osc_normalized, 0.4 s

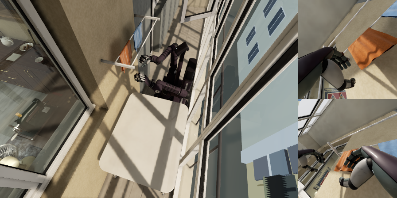R 347 279 1238, 38 92 -9, 3 8 100, 40, tips 15 15 139, 21 70 141, 4 69 140, -12 70 136, -27 73 121. L 340 497 1256, 99 16 0, 1 -1 -100, 40, tips 15 -15 139, 21 -70 141, 4 -69 140, -12 -70 136, -27 -73 121. Camera -69 1380 2304, 17 -54 -83, -95 -30 0

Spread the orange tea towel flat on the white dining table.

[0.135, 0.028, 0.030, 0.160, -0.245, -0.319, 0.30, 0.000, 0.000, 0.000, 0.000, 0.000, 0.000, 0.000, 0.000, 0.000, 0.000, 0.000, 0.000, 0.000, 0.000, 0.000, 0.149, 0.003, -0.002, 0.028, -0.216, -0.090, 0.30, 0.000, 0.000, 0.000, 0.000, 0.000, 0.000, 0.000, 0.000, 0.000, 0.000, 0.000, 0.000, 0.000, 0.000, 0.000]
